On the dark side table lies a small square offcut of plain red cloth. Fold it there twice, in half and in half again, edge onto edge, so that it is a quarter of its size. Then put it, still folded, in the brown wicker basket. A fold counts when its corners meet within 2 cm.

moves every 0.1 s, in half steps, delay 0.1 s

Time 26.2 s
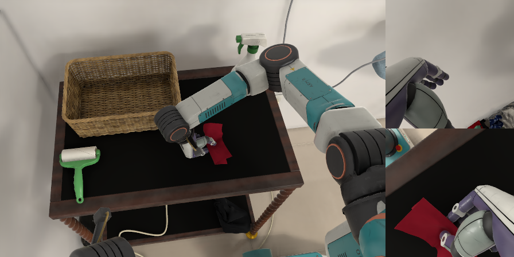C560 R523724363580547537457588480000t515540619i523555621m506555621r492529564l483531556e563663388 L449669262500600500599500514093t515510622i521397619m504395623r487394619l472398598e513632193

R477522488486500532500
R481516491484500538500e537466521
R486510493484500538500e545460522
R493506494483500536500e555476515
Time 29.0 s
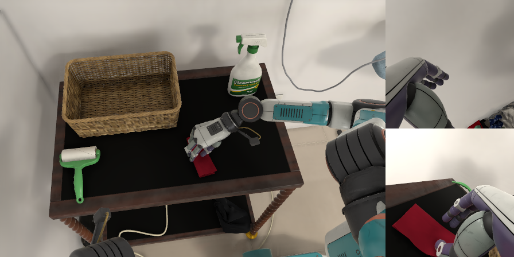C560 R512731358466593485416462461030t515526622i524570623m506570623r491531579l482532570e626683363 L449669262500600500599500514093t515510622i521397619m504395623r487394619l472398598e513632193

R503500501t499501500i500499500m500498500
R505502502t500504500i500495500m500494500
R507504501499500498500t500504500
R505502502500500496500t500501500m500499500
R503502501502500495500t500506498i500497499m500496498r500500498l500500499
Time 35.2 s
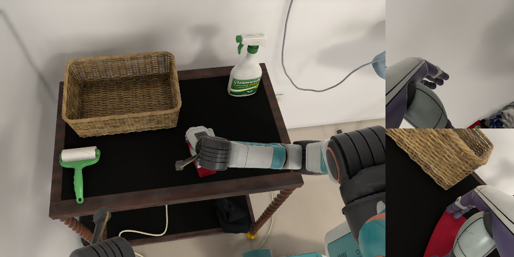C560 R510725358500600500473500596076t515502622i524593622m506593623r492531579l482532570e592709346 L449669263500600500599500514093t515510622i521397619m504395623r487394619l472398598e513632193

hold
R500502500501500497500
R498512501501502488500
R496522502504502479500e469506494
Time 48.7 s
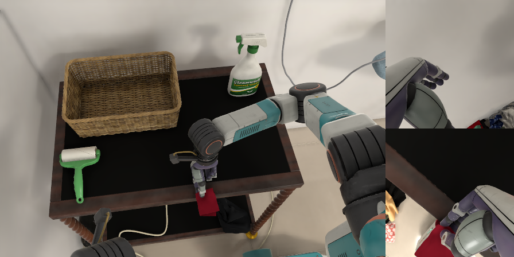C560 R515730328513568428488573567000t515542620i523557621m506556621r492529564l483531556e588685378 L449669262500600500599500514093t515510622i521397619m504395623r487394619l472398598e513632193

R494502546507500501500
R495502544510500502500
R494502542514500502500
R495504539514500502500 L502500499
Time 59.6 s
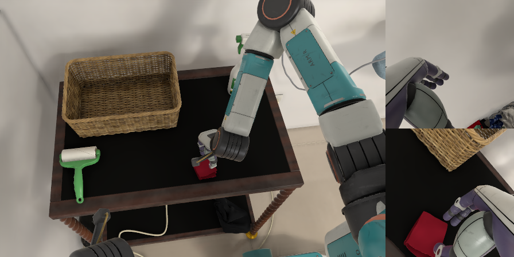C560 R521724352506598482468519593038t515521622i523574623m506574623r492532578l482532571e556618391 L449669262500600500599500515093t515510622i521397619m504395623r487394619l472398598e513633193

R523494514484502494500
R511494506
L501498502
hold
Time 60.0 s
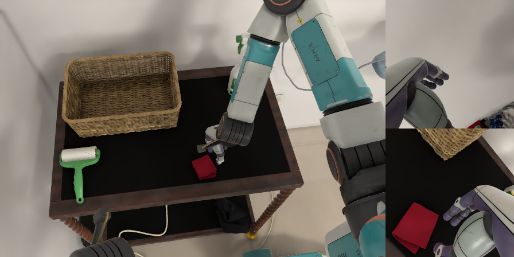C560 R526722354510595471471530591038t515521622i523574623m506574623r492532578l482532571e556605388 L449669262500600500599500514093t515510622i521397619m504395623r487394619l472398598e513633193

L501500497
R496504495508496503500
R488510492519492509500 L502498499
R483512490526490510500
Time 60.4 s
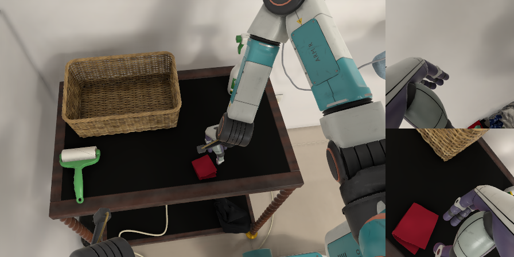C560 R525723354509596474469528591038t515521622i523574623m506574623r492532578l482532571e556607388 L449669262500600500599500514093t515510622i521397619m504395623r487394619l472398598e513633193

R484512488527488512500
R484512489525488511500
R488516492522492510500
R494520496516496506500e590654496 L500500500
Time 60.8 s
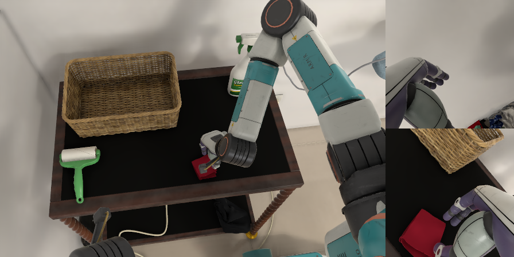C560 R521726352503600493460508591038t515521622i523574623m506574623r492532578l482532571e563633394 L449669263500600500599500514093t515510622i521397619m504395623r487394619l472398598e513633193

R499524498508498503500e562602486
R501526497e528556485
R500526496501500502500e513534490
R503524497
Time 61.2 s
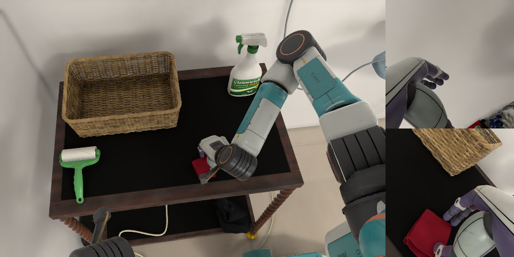C560 R520731352500600501458500591038t515521622i523574623m506574623r492532578l482532571e576657392 L449669262500600500599500514093t515510622i521397619m504395623r487394619l472398598e513633193

R501514497
R502500499
R502488499t500499500
R503472501
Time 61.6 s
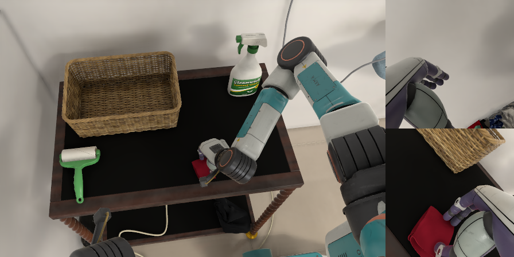C560 R520733352500600500458499591037t515522622i523574623m506574623r492532578l482532571e577659392 L449669262500600500599500514093t515510622i521397619m504395623r487394619l472398598e513633193

R503460503497500499500
R506462504497500497500
R509476505494500496500e487444510
R508488503489500496500e510466507
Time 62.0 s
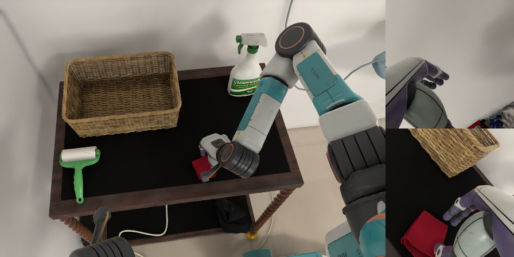C560 R521727352500600499458501591038t515521622i523574623m506574623r492532578l482532571e573648394 L449669263500600500599500514093t515510622i521397619m504395623r487394619l472398598e513633193

R507494501489500494500e532498503
R509494505489500494500
R510494507489502496500
R510494507489502496500
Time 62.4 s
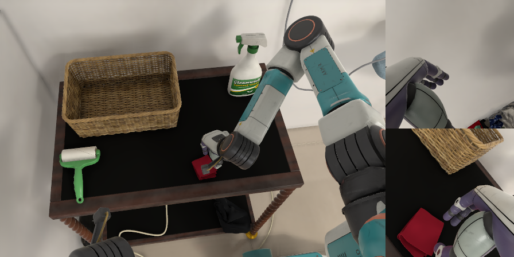C560 R523724353504599491458510590038t515521622i523574623m506574623r492532578l482532571e581647395 L449669263500600500599500514093t515510622i521397619m504395623r487394619l472398598e513633193

R510494507487500495500e561530489
R513492510484500494500e573540481
R514492507487500495500e554530483
Re523514492
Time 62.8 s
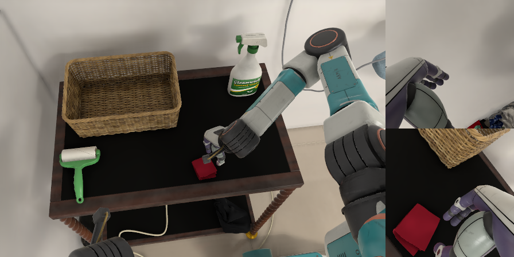C560 R526723354509598480460521589038t515521622i523574623m506574623r492532578l482532571e595654392 L449669263500600500599500514093t515510622i521397619m504395623r487394619l472398598e513633193

R500500500
hold
hold
R497500499499492498500e501506497
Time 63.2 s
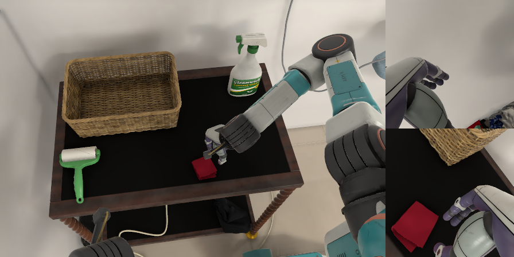C560 R526722354510597478460524588038t515521622i523574623m506574623r492532578l482532571e598656391 L449669263500600500599500514093t515510622i521397619m504395623r487394619l472398598e513633193

R489500496498480496500e505514496
R485502491497470497500e507522490
R483502490494462496500e505520491
R480502489494458496500e502516495
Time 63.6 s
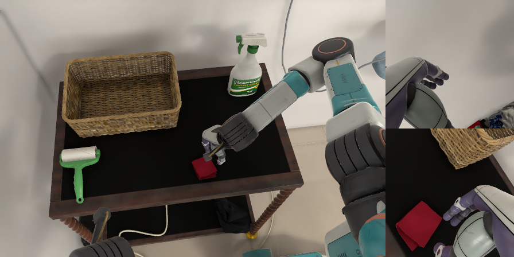C560 R524723353514597478449526582038t515521622i523574623m506574623r492532578l482532571e598659390 L449669263500600500599500514093t515510622i521397619m504395623r487394619l472398598e513633193

R478502490496456495500e497514497
R480502489496456495500
R480502489495458498500
R483506490495464498500
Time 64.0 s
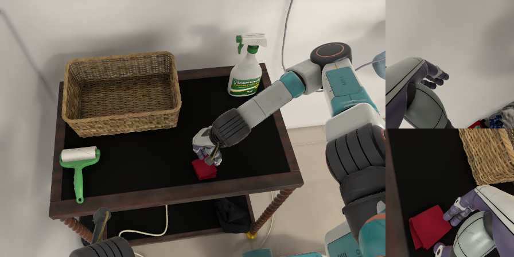C560 R521723351524595481428531563038t515521622i523574623m506574623r492532578l482532571e597661390 L449669263500600500599500514093t515510622i521397619m504395623r487394619l472398598e513633193

R488508492497472497500
R494514496497484499500
R497520499500494500500
R499524498
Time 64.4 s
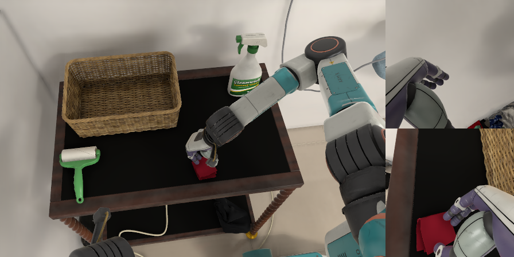C560 R518726350531594485416534541038t515521622i523574623m506574623r492532578l482532571e593658391 L449669263500600500599500514093t515510622i521397619m504395623r487394619l472398598e513633193

R499526498
R495520493498508501500e486500502
R486508484498520501500
R481500476500530500500
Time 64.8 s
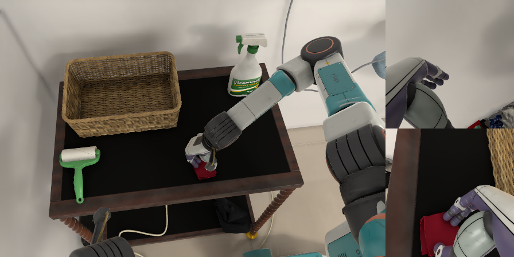C560 R517731349530594484416534543038t515521622i523574623m506574623r492532578l482532571e590658392 L449669263500600500599500514093t515510622i521397619m504395623r487394619l472398598e513633193

R477500473500536500500
R477500473500536500500
R477500473500536500500i501501500
R477500473500536500500m501501500
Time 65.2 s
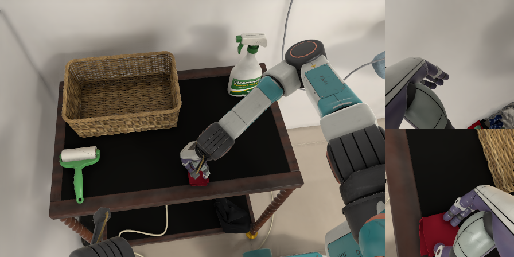C560 R512731344526594478428534560038t515521622i523573623m506574623r492532578l482532571e581662391 L449669263500600500599500514093t515510622i521397619m504395623r487394619l472398598e513633193

R476500471500536500500i501502500e465548474
R475500472500536500500e463548470
R475500474500536500500m500500501
R475500474500536500500
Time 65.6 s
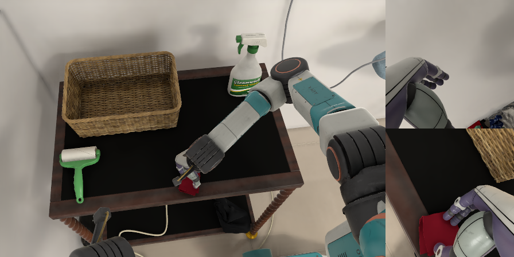C560 R507731338519594472447534578038t515521622i524574623m507574623r492532578l482532571e573674385 L449669263500600500599500514093t515510622i521397619m504395623r487394619l472398598e513633193

R475500474500536500500i500501501
R477500473500532500500e467540464
R481500476500528500500i499500500e465520476
R487500486500520500500e475508487
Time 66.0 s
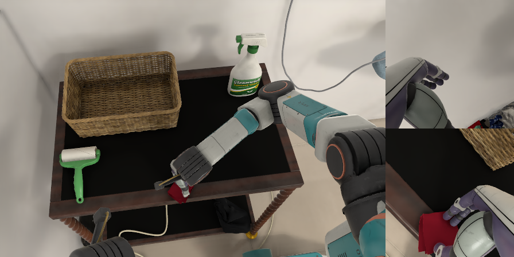C560 R500731331510594468473534590038t515521622i524575624m507574623r492532578l482532571e566685376 L449669262500600500599500514093t515510622i521397619m504395623r487394619l472398598e513633193

R495500493m500501500e489502496
hold
R500500500498500501500
Rm499501499
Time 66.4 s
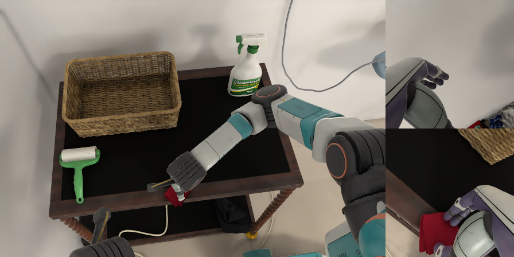C560 R498731329507594467482533592038t515521622i523575623m507574623r492532578l482532571e562686374 L449669263500600500599500514093t515510622i521397619m504395623r487394619l472398598e513633193

hold
R498502496509498500500e489498500
R499504492521494504500i501499500e470494496
R497506488529494507500e465498489
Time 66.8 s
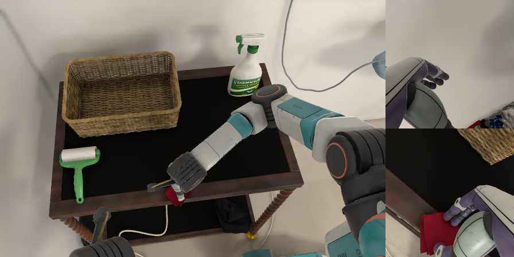C560 R498731329506595469481531593039t515521622i523575623m506574622r492532578l482532571e562686374 L449669263500600500599500514093t515510622i521397619m504395623r487394619l472398598e513633193

R496506486529492507500m501500501e456492489
R496504486527492508500e441468500
R496504491525494507500e430448505
R497506493522494506500e424438501
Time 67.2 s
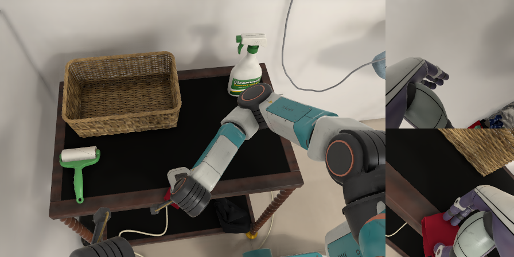C560 R497732327502600491474509596038t515521622i524574623m506574623r492532578l482532571e551682373 L449669263500600500599500514093t515510622i521397619m504395623r487394619l472398598e513633193

R501506493522496506500e421436493
R504506494521500504500e420438483
R505506496521500504500e416438469
R505508496522500506500m500499500e413438457
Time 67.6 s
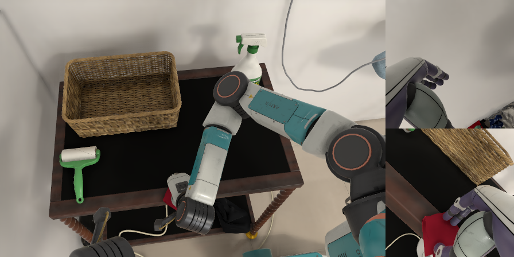C560 R497734326497600508472491596038t515521622i524574623m507575623r492532578l482532571e534669371 L449669263500600500599500514093t515510622i521397619m504395623r487394619l472398598e513633193

R503508497525500507500e415444441
R503508497528500505500i499501500e417448425
R502508499529500507500e428462416
R499506503521500504500e457480442
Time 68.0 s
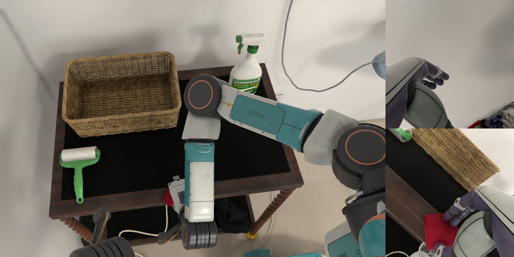C560 R497735325492596527473472592038t515521622i524574623m507574623r492532578l482532571e515656358 L449669263500600500599500514093t515510622i521397619m504395623r487394619l472398598e513633193

R499502503509500500500
Rm499501500
Rt500502500
Rm500501500
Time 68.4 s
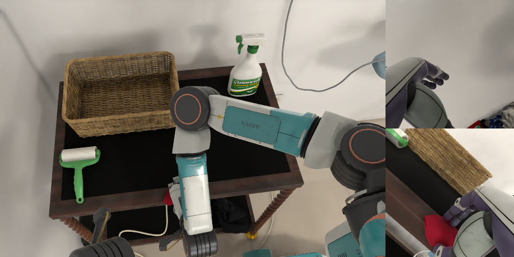C560 R497735326489593536474462589039t515520622i523574623m506573623r492532578l482532571e510654350 L449669263500600500599500514093t515510622i521397619m504395623r487394619l472398598e513633193

R503496501490500498500
R502492504475500493500
R501490506470500491500i501499500
R501492506470500491500
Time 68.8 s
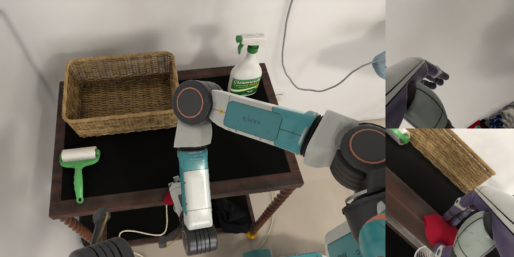C560 R497735326492596528473471592038t515521622i523575623m506574623r492532578l482532571e512651355 L449669262500600500599500514093t515510622i521397619m504395623r487394619l472398598e513633193

R499492507470500491500e532468554
R499492507468500492500t500499500e536468552
R499492507468500492500t500499500i499500500
R499492507469500490500
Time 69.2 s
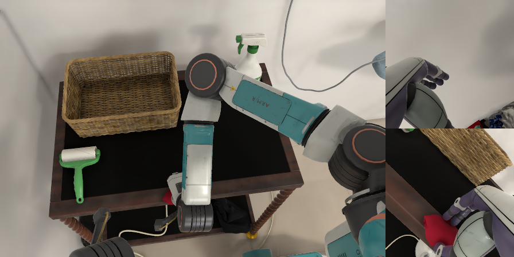C560 R497733327498600505472495596038t515521622i524574623m506574623r492532578l482532571e519645367 L449669262500600500599500514093t515510622i521397619m504395623r487394619l472398598e513633193

R500492509469500490500e555492550
R498492510470500491500t500501500e559498550
R501494513471498493500e556492543
R502494514473494492500
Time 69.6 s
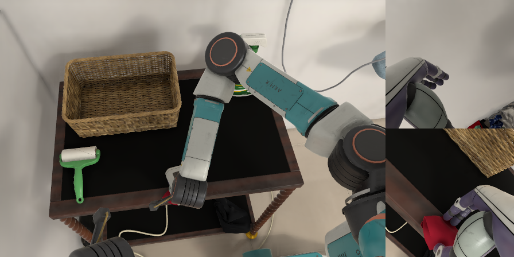C560 R497732327506598482473519594039t515520622i523574623m506574623r492532578l482532571e530642378 L449669263500600500599500514093t515510622i521397619m504395623r487394619l472398598e513633193

R504496520482484493500
R508498527490474498500
R510498528496468500500
R511498526500468500500
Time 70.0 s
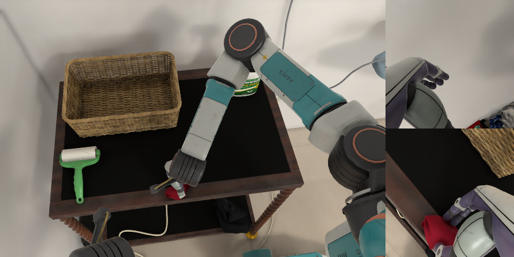C560 R498731331513594469463534587038t515521622i523574623m506574623r492532578l482532571e541639385 L449669263500600500599500514093t515510622i521397619m504395623r487394619l472398598e513633193

R511500519500474500500
R507500512500480500500
R505500507500488500500
hold
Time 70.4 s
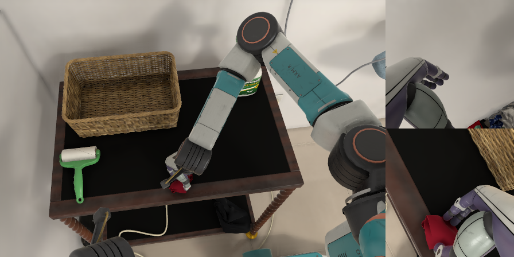C560 R500731336519594472446534577038t515521622i523574623m506574623r492532578l482532571e548638389 L449669263500600500599500514093t515510622i521397619m504395623r487394619l472398598e513633193

hold
Ri501500500
R500494500
R500480500
R500468500
